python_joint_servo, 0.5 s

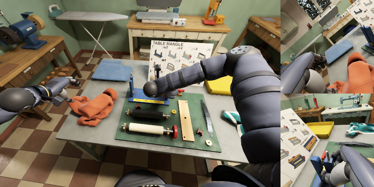R joints 94 29 -124 105 -127 104 26, 557 -268 123, 67 -23 -71, -32 -95 0, 4, tips 16 35 123, 16 62 124, 7 45 63, -10 43 56, -22 41 51. L joints 53 71 -58 126 42 -48 45, 536 235 208, 32 -11 -94, -89 31 -34, 66, tips 15 -6 125, 21 -87 125, 4 -87 125, -12 -88 122, -27 -88 109. Torso joints 705. Base. Camera 127 -14 613, 64 -12 -76, -18 -98 0
right.servo_j([1.645, 0.509, -2.164, 1.825, -2.214, 1.820, 0.447])
right.gripper.move(0.004)
right.move_thumb(0.016, 0.035, 0.123)
right.move_index(0.016, 0.062, 0.124)
right.move_middle(0.007, 0.045, 0.063)
right.move_ring(-0.010, 0.043, 0.056)
right.move_little(-0.022, 0.041, 0.051)
left.servo_j([0.918, 1.237, -1.004, 2.192, 0.732, -0.831, 0.791])
left.gripper.move(0.066)
left.move_thumb(0.015, -0.006, 0.125)
left.move_index(0.021, -0.087, 0.125)
left.move_middle(0.004, -0.087, 0.125)
left.move_ring(-0.012, -0.088, 0.122)
left.move_little(-0.027, -0.088, 0.109)
torso.move(0.705)
base.move(0.000, 0.000, 0.000)

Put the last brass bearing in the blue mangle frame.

right.servo_j([1.505, 0.452, -2.207, 1.698, -2.292, 1.744, 0.500])
right.gripper.move(0.000)
right.move_thumb(0.015, 0.044, 0.120)
right.move_index(0.018, 0.051, 0.121)
right.move_little(-0.021, 0.041, 0.051)
left.servo_j([0.920, 1.232, -1.005, 2.187, 0.733, -0.833, 0.787])
left.move_ring(-0.012, -0.089, 0.122)
left.move_little(-0.027, -0.090, 0.109)
